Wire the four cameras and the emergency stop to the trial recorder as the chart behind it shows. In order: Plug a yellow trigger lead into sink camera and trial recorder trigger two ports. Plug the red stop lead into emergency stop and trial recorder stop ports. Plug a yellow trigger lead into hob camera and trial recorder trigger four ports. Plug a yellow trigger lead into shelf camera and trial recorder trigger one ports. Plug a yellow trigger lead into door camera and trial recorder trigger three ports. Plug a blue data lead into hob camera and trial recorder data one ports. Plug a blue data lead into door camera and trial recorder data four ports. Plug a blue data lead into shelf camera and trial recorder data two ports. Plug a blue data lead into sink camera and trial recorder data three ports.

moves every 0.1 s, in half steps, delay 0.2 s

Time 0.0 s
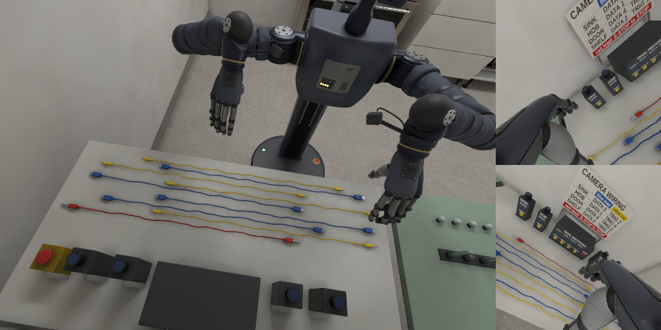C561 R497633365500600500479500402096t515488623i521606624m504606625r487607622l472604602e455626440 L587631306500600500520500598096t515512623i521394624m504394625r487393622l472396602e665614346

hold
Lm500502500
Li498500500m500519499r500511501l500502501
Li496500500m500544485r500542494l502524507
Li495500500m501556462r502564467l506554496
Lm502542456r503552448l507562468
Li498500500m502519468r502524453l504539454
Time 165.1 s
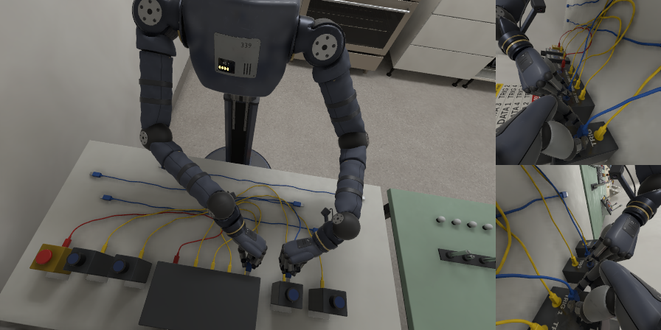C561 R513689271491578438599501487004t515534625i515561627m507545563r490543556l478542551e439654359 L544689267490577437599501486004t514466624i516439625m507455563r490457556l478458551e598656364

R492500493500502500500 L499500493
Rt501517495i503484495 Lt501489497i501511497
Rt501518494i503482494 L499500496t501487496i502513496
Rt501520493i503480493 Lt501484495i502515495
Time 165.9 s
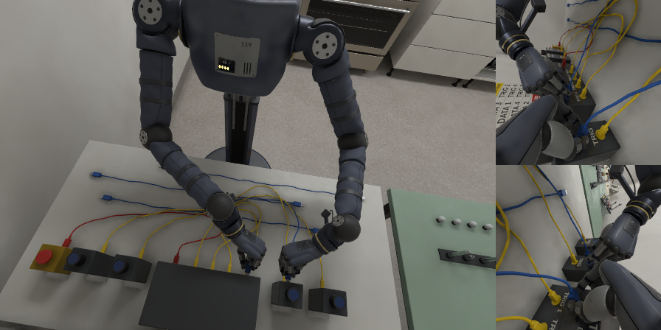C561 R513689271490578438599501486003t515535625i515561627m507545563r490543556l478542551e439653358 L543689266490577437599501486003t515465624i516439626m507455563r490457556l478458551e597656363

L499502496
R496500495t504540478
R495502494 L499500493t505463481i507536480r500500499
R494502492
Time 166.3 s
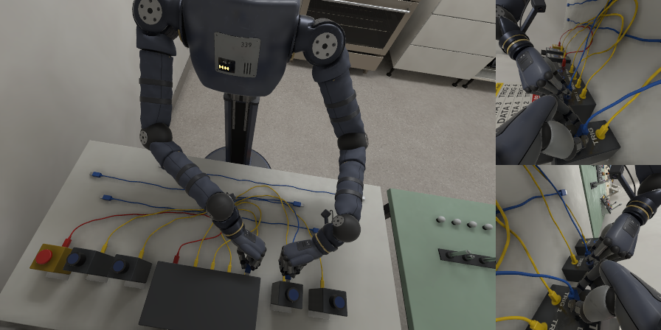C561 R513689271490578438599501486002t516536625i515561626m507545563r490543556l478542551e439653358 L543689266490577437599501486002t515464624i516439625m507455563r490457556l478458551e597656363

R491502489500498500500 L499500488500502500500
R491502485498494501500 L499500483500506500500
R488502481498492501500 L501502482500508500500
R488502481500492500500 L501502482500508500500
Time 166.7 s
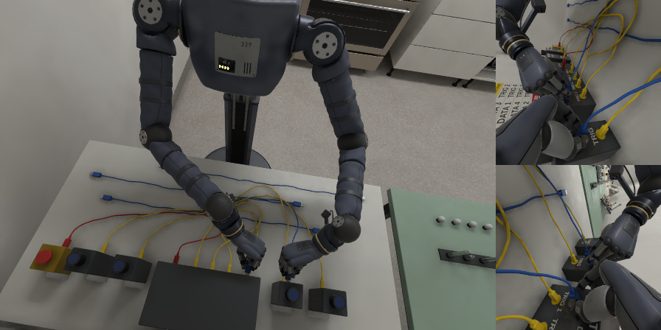C561 R512689270491578438599501488001t516537625i515562626m507545563r490543556l478542551e438652357 L543689265489577437599501485002t515464624i516439625m507455563r490457556l478458551e596655362

R487502480500492500500t503538480 L500502477498508501500
R486504475500492500500 L500502474497508500500
R485504471 L501504472499506498500
R485504468498498501500 L501504469t501464481
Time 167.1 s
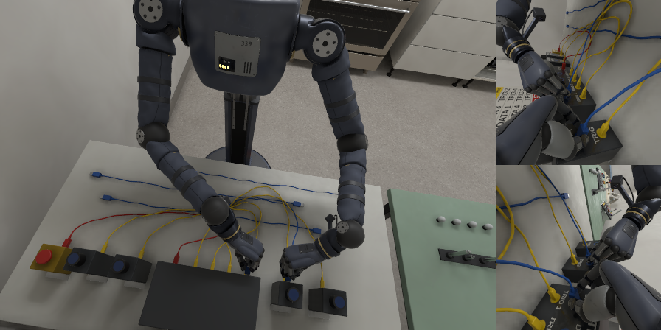C561 R512688269495578437600501494001t517538624i515563626m507545563r490543556l478542551e437651356 L543689264485577438598502479002t517464624i516439625m507455563r490457556l478458551e596655359

R487506470t503538479 L501504472t503463480
L502504476
hold
hold
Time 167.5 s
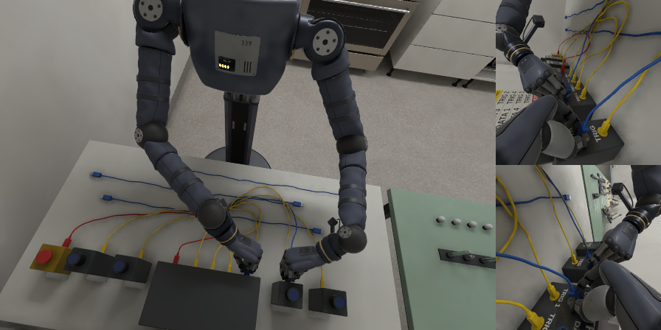C561 R511688268497578437600501497000t518539624i515564627m507545563r490543556l478542551e437649355 L543689263484578439597501475001t518463624i516439625m507455563r490457556l478458551e594654357

R492504483 L501504482
R496504488 L499504488
R497504490
hold
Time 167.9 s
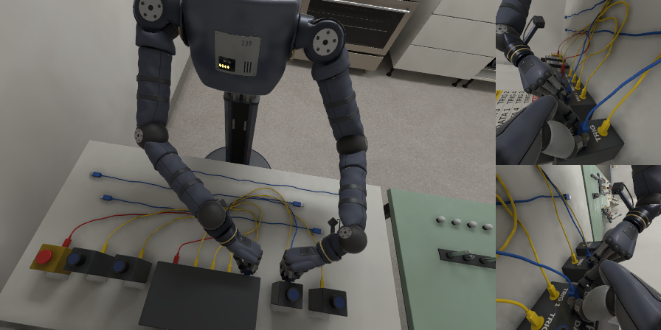C561 R511688268497578437600501497000t518539624i515564627m507545563r490543556l478542551e437650355 L543689263484578439597501475001t519463624i516438625m507455563r490457556l478458551e595654358

hold
R497502490t501523490i505472489 L499502488t501477490i504524490
Rt500504499i501495499 L499502493t500496499i501504499
R498502491t500499500i500501500 L501504494t500501500i500499500
Rt500498500i500503500 L500504497t500502500i500498500
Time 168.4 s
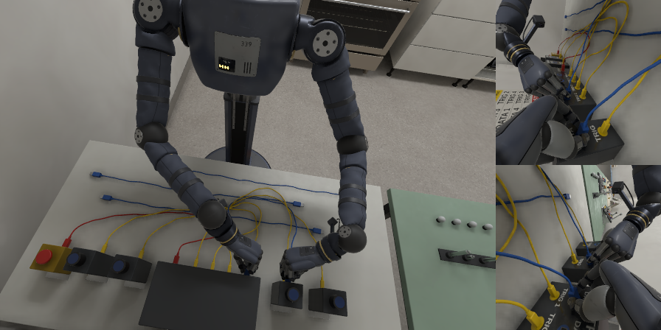C561 R511688268497578437600501497001t518539624i515563627m507545563r490543556l478542551e437650355 L543689263484577439597501476001t519463624i516438625m507455563r490457556l478458551e595654358

Rt499497500i499503500 Lt500503500i500497500
R500502497t499493499i500504499m500500502r500499501l500499501 Lt499508500i499495500m500500502r500501501l500501501
Rt498490500i500505499m500501504r500497503 Lt498508500i499495499m500501506r500501502
R499498506t496490500i500501499m500499505r500498506l501498505 L500496503i499498499r500502506l501502505
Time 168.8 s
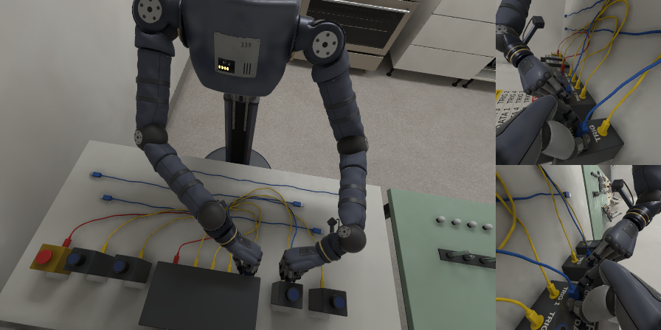C561 R511689266497578437600501496005t519536625i515567627m507545563r490543556l478542551e437650355 L543689262484577438597501476006t518466624i516435626m507455563r490457556l478458551e595654358

R492484516t496491500i500499499m500498507l500499503 L501484512t498503500i500501500m499500506r500501504l501501504
R484470528500502500500t498497500i500497500m500497505l501499506 L504472522500498500500m499500502r500502504
R462466545500510500500t499500500i500498500m499499505r500500502 L507464538500492500500m500500502r500502503l500501504
R441468558500518500500t500502500r500500502l501499504 L509464551500484500500t499500500m500500502r500501503l500501504
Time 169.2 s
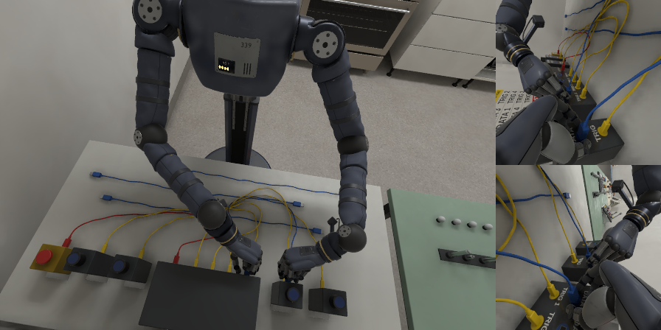C561 R510686269497577437600501496017t515525624i515569625m507544569r490540562l478540555e433651356 L544687264484577438597501476015t516474624i515431625m506456570r490459561l479460555e598654360

R425474563500524500500m500500502r500500502l500500502 L510470555500476500500l501501503
R419482563500528500500m500501502r500500502l500500501 L509480554500472500500m500500502r500500502
R417490559500532500500r500500502 L508488549500468500500m500500502r500500502
R415494556500532500500 L507492548500468500500m500500502l500500501
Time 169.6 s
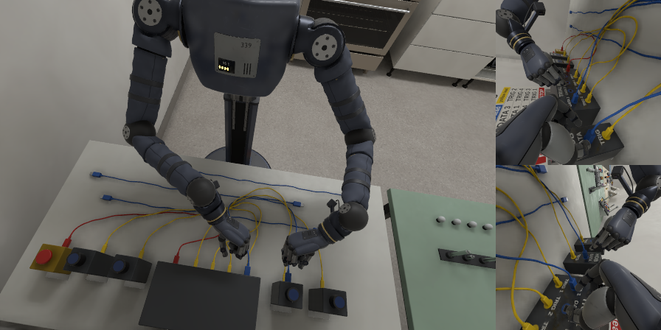C561 R499681279489577437599501485015t515526624i515568626m506543573r490540564l479539559e423655364 L546681273492577437599501488015t515474624i515432626m506456571r490461564l478461559e604654368

R412498556501532502500 L508496547500468500500m500500502r500499501
R409500556501532502500 L507500545500468500500
R410502554500532500500 L506502544500468500500e485528552
R410504554500532500500 L508504542500468500500e478532553
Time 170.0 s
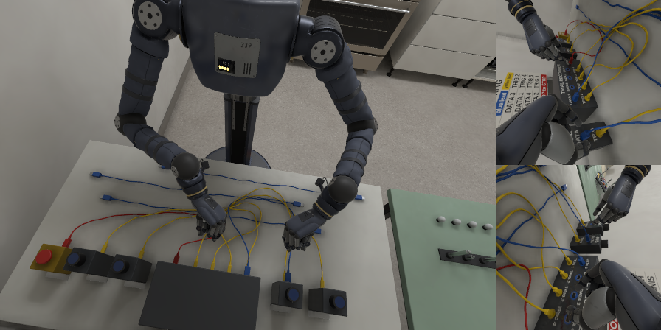C561 R477679294474577442592501460015t515526624i515568626m506544574r490540566l479539559e409661382 L548679285509577437599501515014t515474624i515432626m506457574r490460566l479461560e609656383

R409508553500534503500 L509506541500468500500e472532552
R410508550500534503500 L509506541502468499500e466532551
R410508550501532502500 L508508539500468497500e458532550
R408510551501532502500e469494575 L507510538499468498500e454532551
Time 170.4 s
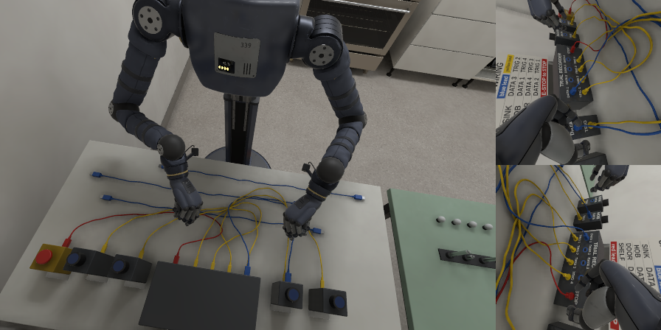C561 R457680305460577450579501439015t515526624i515568626m506544574r490540566l479539559e400663398 L551680294523577441593501538014t515474624i515432626m507457574r490460566l479461560e603663395

R408512551500532500500 L507512538500468500500e451530551
R410514550500532500500 L507512538502468499500e448528550
R411514549500534503500 L508514537500468497500e444524551
R411514549500534503500 L508516537499468498500
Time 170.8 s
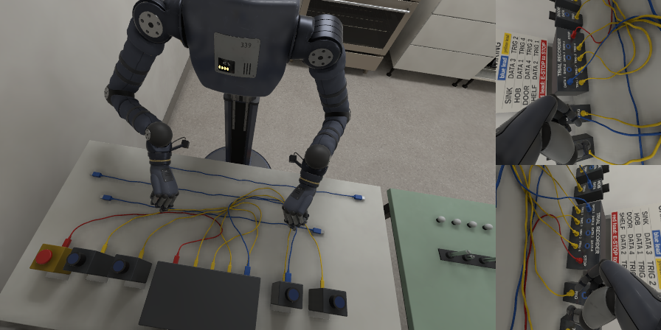C561 R439682315451577459565500424015t515526624i515568626m506544574r490540566l479539559e394661410 L553682302535577447582501557014t515474624i515432626m507457574r490460566l479461560e595668404

R408516548501532502500 L508516537500468500500
R408518548501532502500 L507518535502468499500
R410520547500534500500 L509520534500468497500
R409520546498534501500 L507520532499468498500e457504539
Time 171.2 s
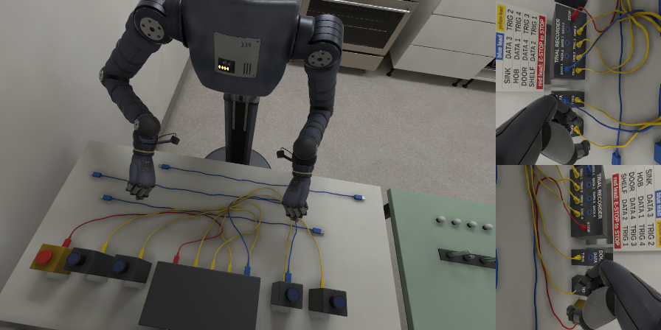C561 R419685327442577472544501410015t515526624i515568626m506544574r490540566l479539559e388655425 L555685311547577457566501575014t515474624i515432626m507457574r490460566l479461560e583672415

R410522547500534503500 L507522532500468500500e475500530
R412524546501534502500 L509526531502468499500e483498523
R410528544501534502500 L509530531502470499500e486498518
R412532543500534500500 L508534529500470500500e489498516
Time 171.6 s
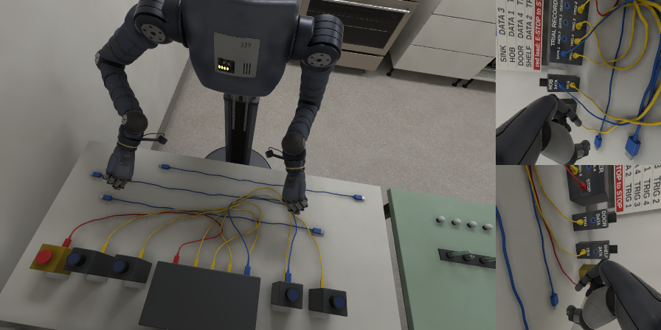C561 R396690339437577489517500401015t515526624i515568626m506544574r490540566l479539559e384647439 L557690320557577472544500590014t515474624i515432626m507457574r490460566l479461560e572673424

R418538541500534500500 L507534525499470498500e493500508
R429540535501530502500 L505534519499474498500e502500499
R451540525501518502500 L503536513500486500500e519498492
R473534514500508503500 L503534508e531494491
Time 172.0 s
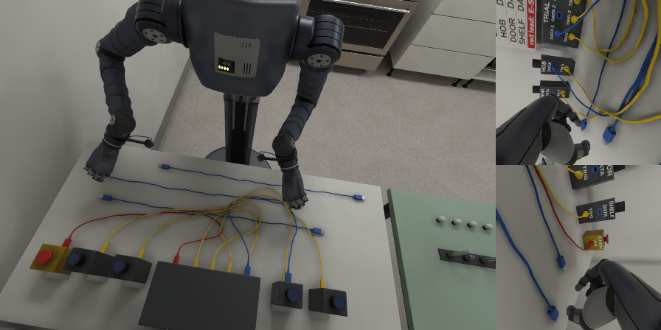C561 R377697348437577506492500400015t515526624i515568626m506544574r490540566l479539559e386646446 L559697326563576485522500597014t515474624i515432626m507457574r490460566l479461560e571673426

R489520506498502501500 L504520505e522496493
R498506501500500500500 L501506502e509498495
hold
hold
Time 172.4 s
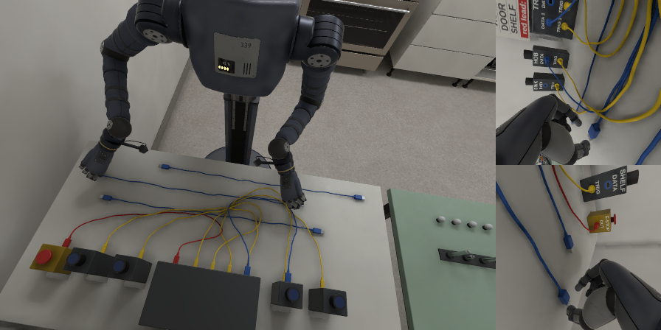C561 R372703351436577509486500401015t515526624i515568626m506544574r490540566l479539559e387647447 L560703328563577488519500598014t515474624i515432626m507457574r490460566l479461560e576672425

R500512500 L498512501500498500500t500501500i500501499
R500524500500502500500 L498524501t500496500i500505499m500500499r500500499l500500499
R500528500 L498530501500498500500t500499500i500501500m499500500r499500500
R502526499 L500526503t500495499i500505499m500500499r500500499
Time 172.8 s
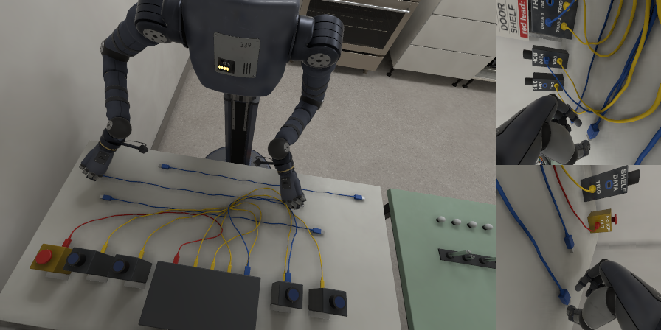C561 R371705351436577510486501401015t515526624i515568626m506544574r490540566l479539559e388648447 L559705328563577488518500598014t515474624i515433625m507457574r490460566l479461560e575672425

R503516500 L501516502t500501500i500499500m500500501r500500501
R501506502 L500506500
Li500497501
Lt501502501
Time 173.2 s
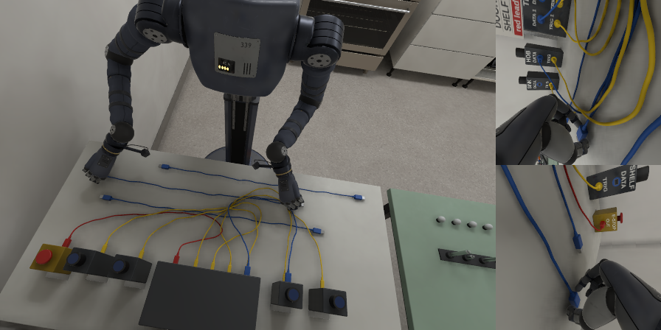C561 R371709351436576510485500401014t514526624i515568626m506544574r490540566l479539559e390650447 L559709328563577489517501599009t514471624i515436625m506457573r490460565l478461559e575672426

Rt501503501i501495500 Lt501499501i500501501
Rt501504500i501494500 Lt501497501i500503501
Rt501505500i501493500 Lt501495500i500504500
Rt501506500i501492500 Lt501494500i501506500
Ri501491499 Lt501494500i501507500
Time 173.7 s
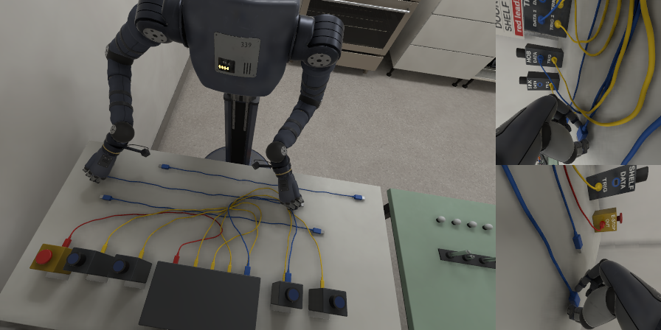C561 R372709351436576509485500401011t514529624i515566626m506544574r490540566l479539559e390650447 L559709328563576488517501599008t514470625i515437626m506457574r490460566l478461559e575672426

Rt500505500i501490499 Lt501495500
Rt500505500i501490499 Lt501496498i501506498m500500499r500500499
Rt500504499i501492498 Lt502490496i502511495m500500497r500500497l501499498
Rt501510496i502487495m500500498r500500498l500500498 Lt502484494i503517493
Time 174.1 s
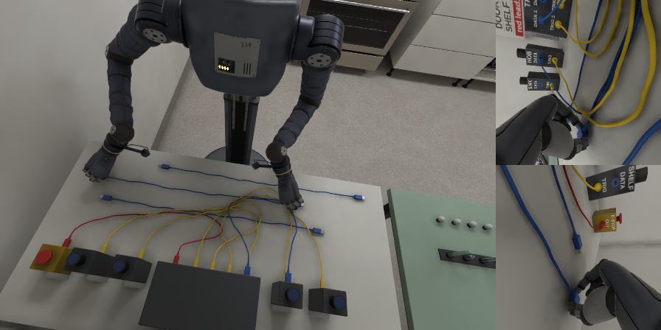C561 R372709351436576509485499401005t515533625i515562627m506544574r490540566l479539559e390650447 L559709328563576488517501598005t514467625i515438627m506457574r490460566l478461559e575672426

Rt502516494i503481493m500500497r500500497 Lm500500497r500500497l501499497
Rt502516494i503481493l501500497 Lm500500497r500500497
Rt502516495m500500497r500500497 Lm500500497r500500497l500500498
Rm500500497r500500497l501501498 Lm500500497r500500497l500500498
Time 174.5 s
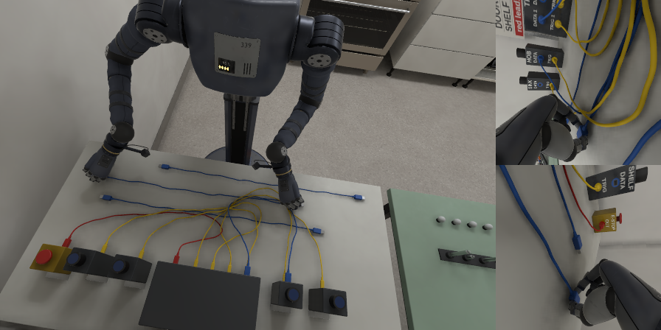C561 R372709351436576509485499401003t515534624i515561626m506544572r490540564l478539558e390650447 L559709328563576488517501599003t515466624i515439625m507457571r490460563l479460556e575672426

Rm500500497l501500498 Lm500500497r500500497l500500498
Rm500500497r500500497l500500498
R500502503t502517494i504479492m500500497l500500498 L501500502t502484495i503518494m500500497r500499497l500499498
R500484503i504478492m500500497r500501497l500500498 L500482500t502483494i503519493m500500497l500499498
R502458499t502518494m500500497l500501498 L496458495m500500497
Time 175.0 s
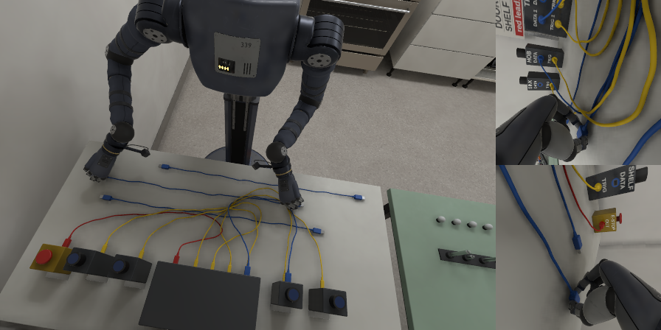C561 R372709351436576509485500401003t515534624i515561626m506544568r490540559l479540554e390650447 L559709328563577488517501599003t515466624i515439625m507456567r490460559l479460553e575672426

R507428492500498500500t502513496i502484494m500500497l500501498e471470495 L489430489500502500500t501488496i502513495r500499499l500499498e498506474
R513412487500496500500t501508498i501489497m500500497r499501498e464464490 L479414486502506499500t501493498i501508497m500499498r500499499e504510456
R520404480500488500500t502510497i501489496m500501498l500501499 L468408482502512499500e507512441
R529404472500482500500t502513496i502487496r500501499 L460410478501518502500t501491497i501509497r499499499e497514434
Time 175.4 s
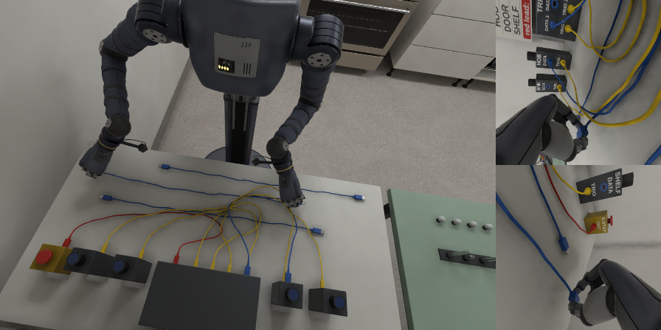C561 R373695350436577508487500401004t515533624i516560626m506545564r490541557l478541552e384644446 L557695326563576487519500598004t515467624i516440625m507456564r490459557l478458551e575674420

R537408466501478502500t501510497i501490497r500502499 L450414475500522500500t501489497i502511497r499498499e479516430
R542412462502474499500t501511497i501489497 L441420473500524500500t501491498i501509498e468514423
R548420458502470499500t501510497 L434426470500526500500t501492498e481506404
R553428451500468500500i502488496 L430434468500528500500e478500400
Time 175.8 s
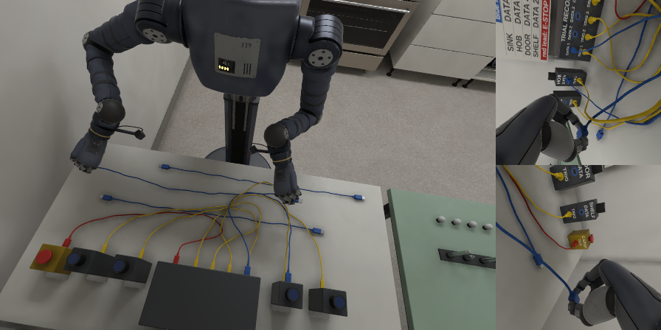C561 R381675342436577498503500400004t515533624i515560626m506545563r490543556l478542551e376636440 L546676320560576478535500594004t515467624i516439626m507455563r490457556l478458550e571677405

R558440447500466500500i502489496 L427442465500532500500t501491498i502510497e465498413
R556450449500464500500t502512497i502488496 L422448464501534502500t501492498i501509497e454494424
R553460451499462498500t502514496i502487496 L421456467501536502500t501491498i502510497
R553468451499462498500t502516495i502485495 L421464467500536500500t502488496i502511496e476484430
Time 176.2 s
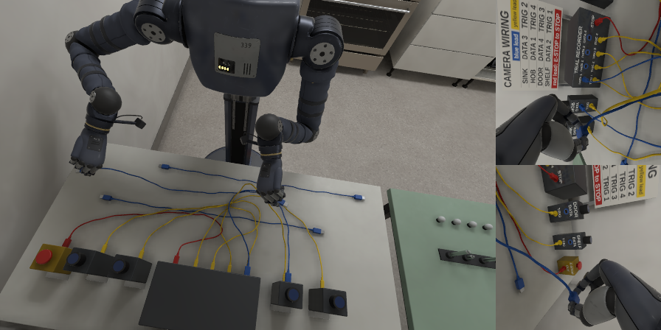C561 R393661331438576482528501404005t515533625i516560626m506545563r490543556l478542551e370631428 L529663312554576464556500583005t514467624i516440626m507455563r490457556l478458550e565676385

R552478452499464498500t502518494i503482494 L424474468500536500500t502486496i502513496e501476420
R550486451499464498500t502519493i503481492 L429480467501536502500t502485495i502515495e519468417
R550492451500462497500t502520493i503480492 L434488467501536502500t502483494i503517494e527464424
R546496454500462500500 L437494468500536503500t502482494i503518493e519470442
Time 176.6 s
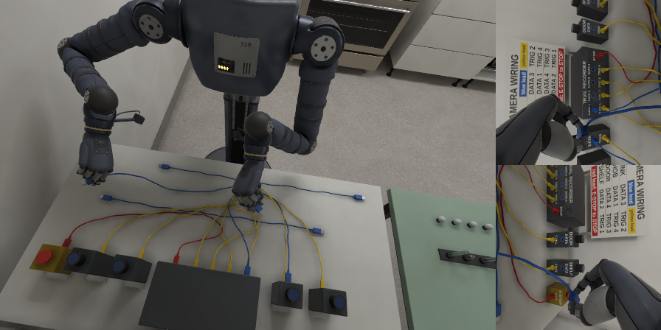C561 R405655320445576466554501416004t515533624i515560626m506545563r490543556l478542551e370632419 L512656305542576451576499565004t515466624i516440626m507455563r490457556l478458550e563671368

R542502457500462500500t502519493 L440502471500536503500e506480462
R541510458499464498500 L441506473501536502500e499486476
R537514459499464498500 L442512471501538502500i503518493
R535520460499462498500 L445518472500538503500
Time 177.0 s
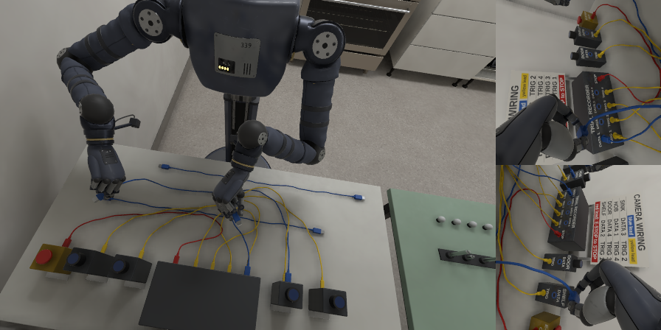C561 R415656310457576452575501434004t515533624i515559626m506545563r490543556l478542551e372634410 L498656298528576442591499542004t514466624i516440625m507455563r490457556l478458550e564666358

R532526460499462498500 L451526472500536503500
R532532460499464498500 L455532472500536503500
R529540462500464500500 L458540472500536503500
R525548463500462500500 L459550473501536502500
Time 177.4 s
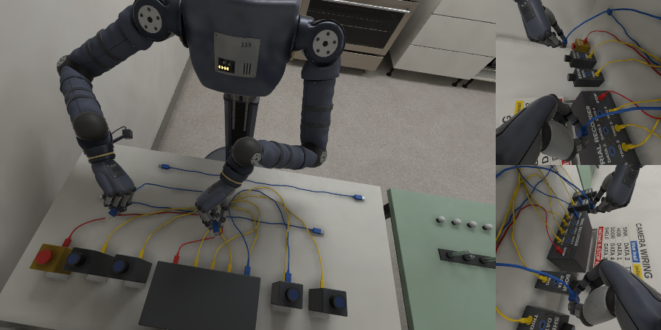C561 R422660302470576443589501454004t515533624i515559626m506545563r490543556l478542551e373635405 L487660292513576437598499519004t514466624i516440625m507455563r490457556l478458550e564663355

R522560463500464500500 L462564471501536502500
R519572462500466500500 L468576469500532503500
R516580465500478500500 L475582471498520501500
R511580469 L482582473
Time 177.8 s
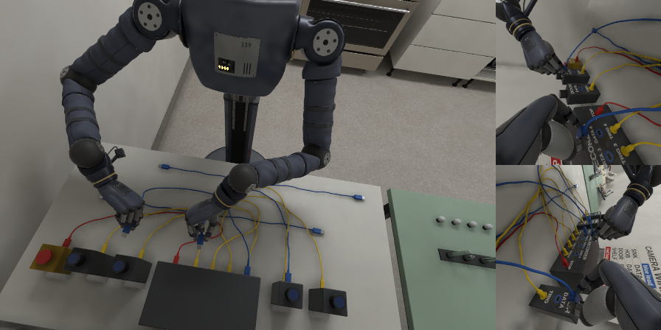C561 R428674292488577437599501483004t515533624i515559626m506545563r490543556l478542551e378640396 L476674285494577436599500489004t514466624i516440625m507455563r490457556l478458550e566660351

R504566476t502517494i503482493 L490568480
R501546484t502519493i503480492 L498548484501500502500
R498522491 L498524491t502485495i502515495
Rt502514495i503486495 L500508497t502490497i502510497
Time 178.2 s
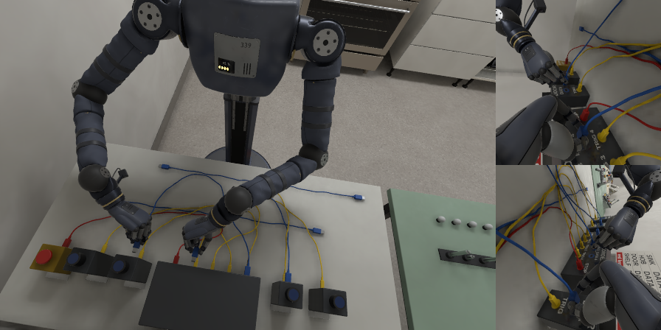C561 R430689286491577436599501486004t515533624i515559626m506545563r490543556l478542551e384646392 L473688280491577436599500486004t514466624i516440625m507455563r490457556l478458550e564661352

Rt501509497i501491497m500500499 Lt501492498i501508498
Rt501510497
Li501509497
hold
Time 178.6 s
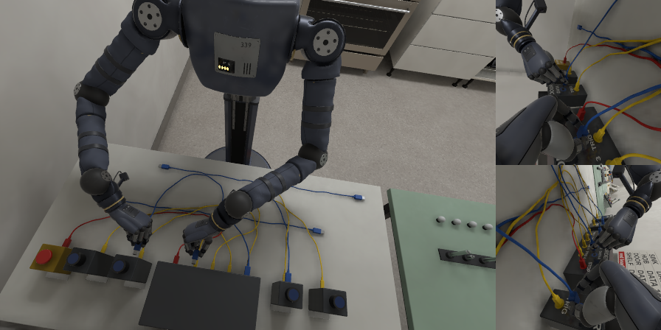C561 R430690286491577436599501486005t515533624i515560626m506546563r490543556l478542551e384646391 L473689280491577436599500486004t515467624i516439626m507455563r490457556l478458550e564661352

Ri502489497
R501498494500500497500t502511497 L499500496501500502500t502490497
R501496492501500494500 L498500491502500503500
R500496490t501511497 L497500490
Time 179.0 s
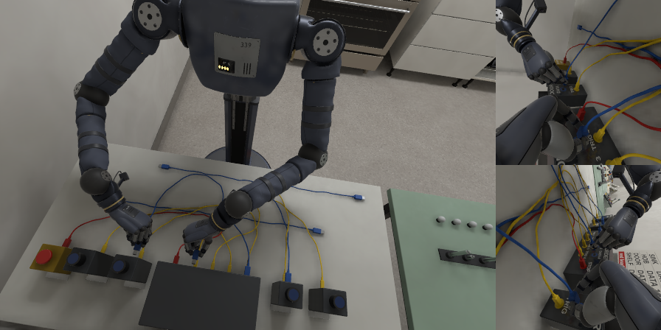C561 R430690286491577436599501486005t515533624i516560626m506545562r490543556l478542551e384646391 L473689279491577437599500486005t515467624i515440626m507455563r490457556l478458550e564661352

R499498493 L498500491t501491497
R499500493 L499500493
R498500491 L499500493
R498500491 L498498491
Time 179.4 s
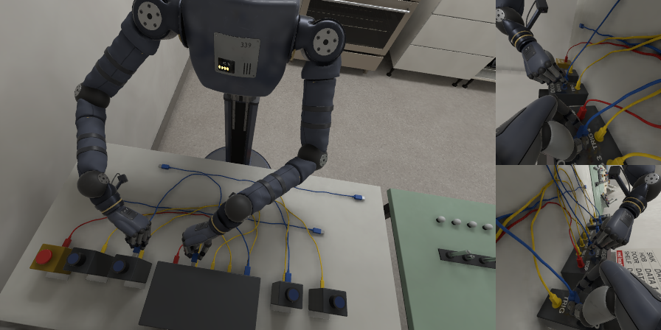C561 R430689283492577437599498486005t515533624i516560626m506545562r490543556l478542551e385646390 L473689277490577437599502486004t515467624i515439626m507455563r490457556l478458550e563660350

R499498493 L498498491
R498498494t501513497i501488496 Li502510497
Rt501515496i502485495m500500501 Lt500488497i502512496
Rt501517495i502483494 Lt500486496i502514495
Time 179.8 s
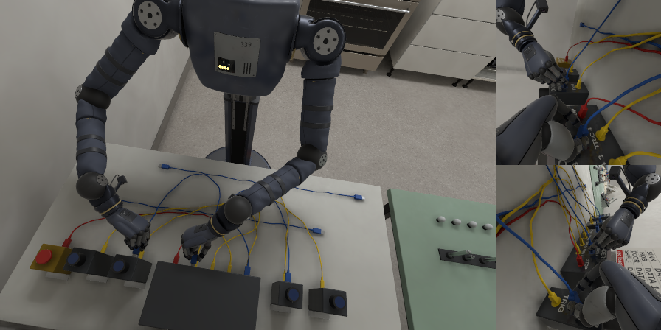C561 R429689283493577437599498486004t516533624i516560626m506545562r490543556l478542551e386646389 L473689276490577437599502486004t516467624i516440626m507455563r490457556l478458550e562659349

Rt501519493i503481493 Lt500484495i502516494
Rt502526490i505474489r500500501 Lt502477491i504522491m500500501l500500501
Rt504537481i508463480 Lt504466484i507533483r500500501
Rt504538480i508462478 Lt504463481i507536480
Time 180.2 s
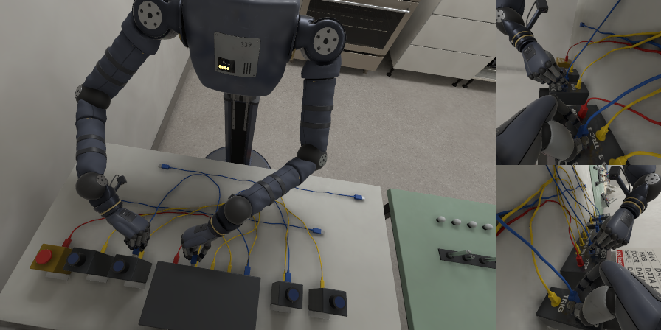C561 R429689283493577437599498486004t516534624i515560626m506545563r490543556l478542551e386646389 L473689276490577437599502486004t515466624i516440625m507455563r490457556l478458550e562659349

Ri508462478
R498502494i508461478r500500499 L499502496m500500499r500500499
L501502494
R497500492 L501500492
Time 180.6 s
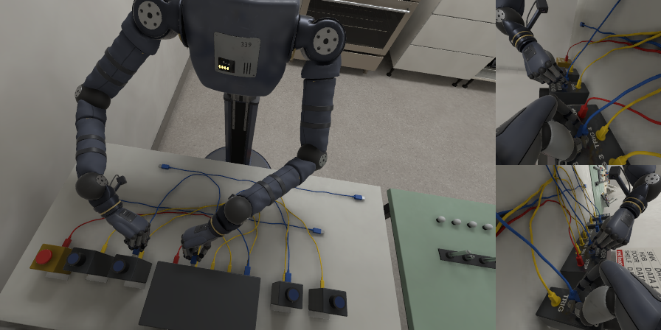C561 R429689282493577437599498486002t516535624i516560626m506545563r490543556l478542551e386646388 L473689276490577437599502486002t515465624i516440625m507455563r490457557l478458551e562659349

R495500486500496500500 L502500486500504500500
R494500482500492500500 L504502482500508500500
R494502482500492500500 L504504479500508500500
R492502481498492501500 L504502479499508498500
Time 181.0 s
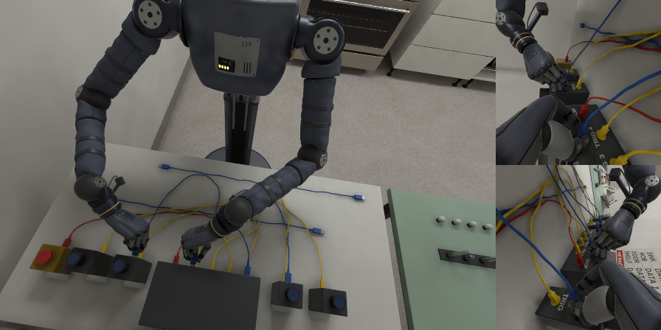C561 R429689281495577437599498489002t517535624i516560626m506545563r490543556l478542551e387646387 L473689275488577438599502483002t516465624i516440625m507455562r490457556l478458551e562658348

R490502477498492501500 L504502476499508498500
R490502475500492500500 L504504472500508500500
R491504472t502535481i508460477 L504504469
R490504470 L503504468
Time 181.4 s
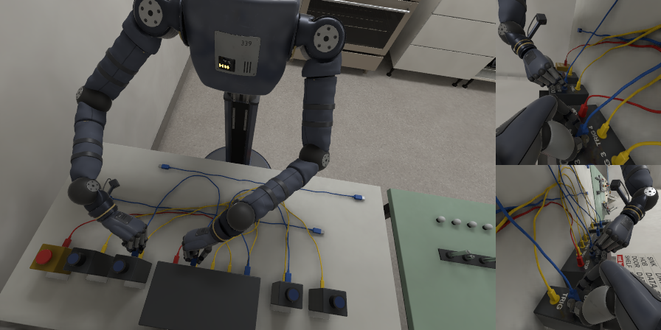C561 R428689281499578437600498496002t518536624i516561626m506545563r490543556l478542551e388646384 L473689274484578439597502476002t517465624i516440625m507455562r490457556l478458551e563656346

Lt502466482i507537479
hold
R493504478
R494504479 L503504478t500467484
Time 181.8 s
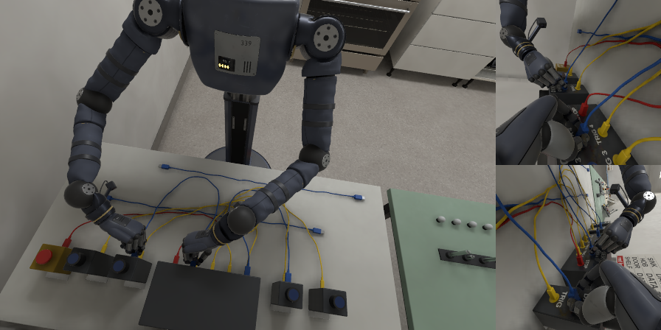C561 R428689280500578437600498497001t519537623i516561626m506546563r490543556l478542551e388646383 L473689273483578439597502476002t518464623i516439626m507455562r490457556l478458551e562655345

R496502485 L502504483
R499502488 L500502487
L500502487
hold
hold
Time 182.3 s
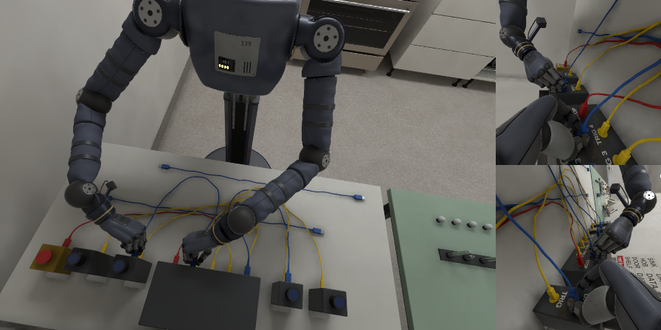C561 R428689280499578437600498497002t519536623i516561626m506546563r490543556l478542551e388646384 L473689273484578439597501476002t518464624i516439625m507455562r490457556l478458551e562656345

R500502490t501524490i505472488 L501502489t499477490i504527488
R499502493t500506498i501493498 L503502490t500494498i501507498
R499502493t500499500i500501500 L502502493t500501500i499499500
R499502496t500498500i500503500 L502504496t500502500i499498500
Rt500497500i500503500 Lt499504500i499497500
